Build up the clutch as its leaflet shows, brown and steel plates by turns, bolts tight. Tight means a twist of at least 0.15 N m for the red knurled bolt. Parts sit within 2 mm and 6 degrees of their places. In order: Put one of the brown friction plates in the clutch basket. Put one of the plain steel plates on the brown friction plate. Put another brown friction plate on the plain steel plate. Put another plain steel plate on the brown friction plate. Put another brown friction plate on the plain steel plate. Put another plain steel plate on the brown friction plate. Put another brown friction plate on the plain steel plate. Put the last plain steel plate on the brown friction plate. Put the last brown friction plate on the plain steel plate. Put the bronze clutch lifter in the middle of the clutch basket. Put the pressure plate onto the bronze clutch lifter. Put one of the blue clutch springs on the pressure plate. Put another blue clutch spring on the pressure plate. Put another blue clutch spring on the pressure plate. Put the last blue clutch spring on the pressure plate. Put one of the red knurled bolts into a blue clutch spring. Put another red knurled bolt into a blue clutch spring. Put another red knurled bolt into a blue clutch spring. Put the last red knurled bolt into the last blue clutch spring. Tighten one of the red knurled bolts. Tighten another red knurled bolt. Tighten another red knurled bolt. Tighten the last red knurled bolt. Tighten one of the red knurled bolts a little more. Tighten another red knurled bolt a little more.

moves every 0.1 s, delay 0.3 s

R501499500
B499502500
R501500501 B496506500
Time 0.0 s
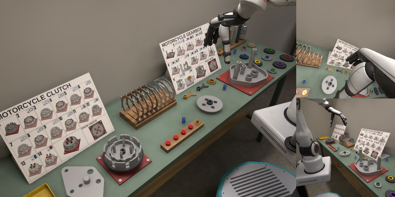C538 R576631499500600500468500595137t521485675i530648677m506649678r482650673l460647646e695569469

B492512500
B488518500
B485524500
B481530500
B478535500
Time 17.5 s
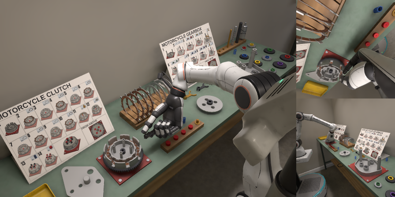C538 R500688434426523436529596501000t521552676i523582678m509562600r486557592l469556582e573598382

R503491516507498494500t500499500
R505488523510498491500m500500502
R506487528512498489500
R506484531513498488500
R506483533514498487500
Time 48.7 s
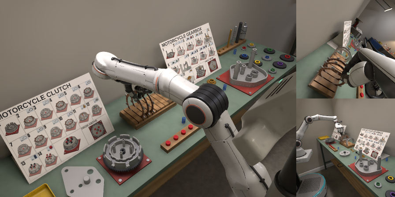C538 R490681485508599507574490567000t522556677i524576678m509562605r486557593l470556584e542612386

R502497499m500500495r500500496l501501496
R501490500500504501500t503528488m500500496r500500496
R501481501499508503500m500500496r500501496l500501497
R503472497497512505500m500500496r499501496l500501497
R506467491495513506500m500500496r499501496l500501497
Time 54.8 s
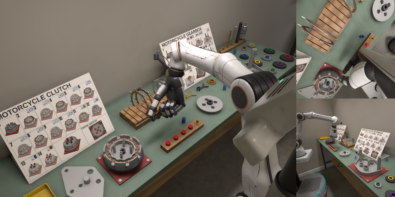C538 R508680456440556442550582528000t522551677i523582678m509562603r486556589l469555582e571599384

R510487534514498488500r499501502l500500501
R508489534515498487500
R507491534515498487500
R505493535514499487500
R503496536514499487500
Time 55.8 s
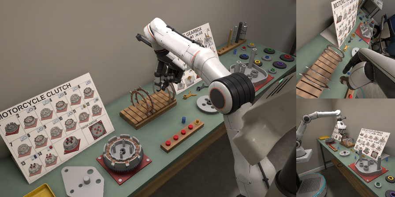C538 R518674497482596480574526562001t522550677i522582678m509562605r486557593l469555585e559609396

R499502534514498488500
R500505529513499490500
R500511519509499494500
R500517507
R501517501
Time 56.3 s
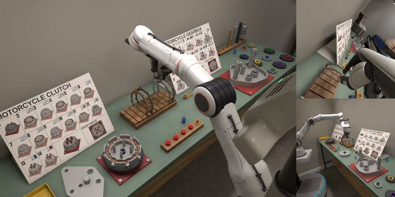C538 R519676517505600503574494567001t522550677i522582678m509562605r486557593l469555585e551617402

R501515499501500500500
R501509499
R501504499501500500500
hold
hold
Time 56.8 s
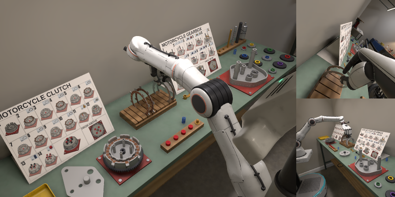C538 R519684520508600506574490567001t522550677i522582678m509562605r486557593l469555585e550618403

hold
Rt500505500i501496500
hold
Rt500505500i501495500
Rt500504500i500496500
Rt500504500i500496500
Rt500504498i500495498
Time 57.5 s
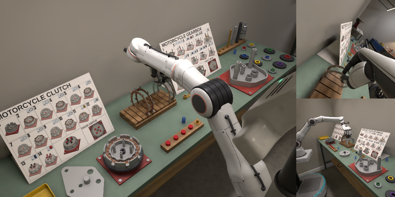C538 R519684520508599507574490567000t522554677i523579678m509562605r486557593l469555585e550618402

Rt501515494i503484493m500500497r500501497l501501497
Rt503527489i505474488m500500495r500500496l501501496
Rt503530487i505471487r500500496
Rm500500495r500500496l501501496
R501494500500502501500m500500496r500501496
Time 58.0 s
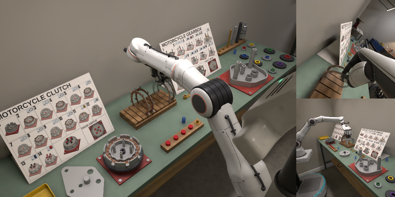C538 R519684520508599507574490567000t522557676i524575677m509562603r486557591l470556583e550618402

R501485500499506502500i504471486m500500496r500501496l501501497
R503475500498510503500m500500496r500501496l500501497
R506468499498513504500m500500496r500501496l500501497
R510462495497512505500m500500496r500501496l500501497
R515457488495507506500m500501496l500501497
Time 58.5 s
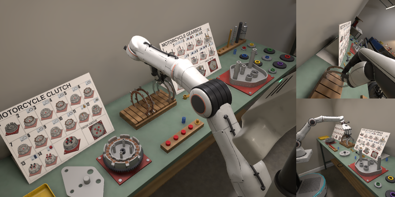C538 R519681520507600506577491563000t522558676i525575678m509562597r486558586l470557578e549619404

R521455480493503508500r499502498
R523456472492502510500m500501498
R523464464491502512500
R522476458490502514500r500502499
R518488455489502515500
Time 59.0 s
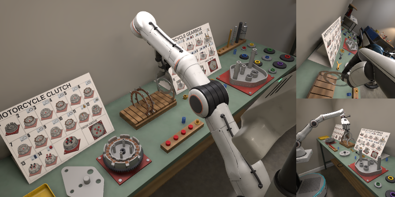C538 R525659513494600498586506550000t521558676i524575678m509563590r486560580l469559573e553619406

R510499456488503515500
R501508457488503515500
R492515459488502515500
R486520460488502515500
R480524461488503515500
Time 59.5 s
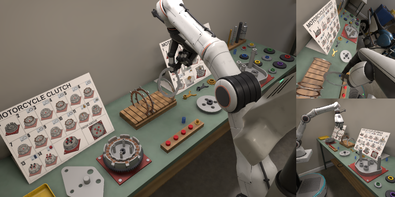C538 R531651490467593482583538542000t521558676i524575678m509564590r486561579l469559573e568603390

R476526462489503515500
R475527465489503515500
R475528464488503515500
R475527463489503515500t505529488
R475526461490503516500
